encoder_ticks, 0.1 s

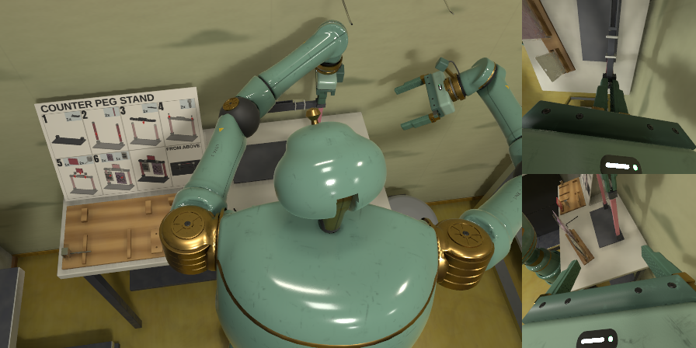R joints 77 50 -70 70 -78 94 70, 543 -237 230, -4 82 -57, 100 5 0, 110. L joints 88 -7 -66 47 114 -129 7, 565 -21 230, -1 0 -100, 100 2 -1, 6. Torso joints 358. Base. Camera -277 90 1232, 51 3 -86, 6 -100 0
2919,2620,1255,2841,1166,3121,2847,110,3051,1971,1296,2585,3342,581,2132,6,358,0,0,2048

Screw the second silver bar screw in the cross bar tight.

2919,2620,1255,2840,1166,3121,2847,110,3046,1967,1308,2583,3333,573,2043,0,358,0,0,2048
